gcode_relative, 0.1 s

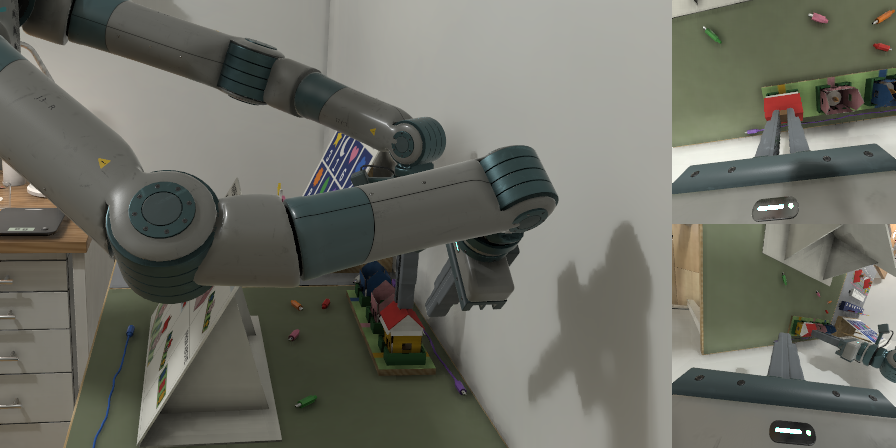R 691 -317 1021, -5 65 -76, -5 75 65, 0. L 725 -34 914, 0 0 -100, 2 100 0, 13. Base. Camera 393 -1230 1412, 17 94 -29, 99 -16 5

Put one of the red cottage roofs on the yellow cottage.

T2 G91 G1 X-0.1 Y-0.3 Z-1.5 A0.0 B0.0 C0.0 S8.6
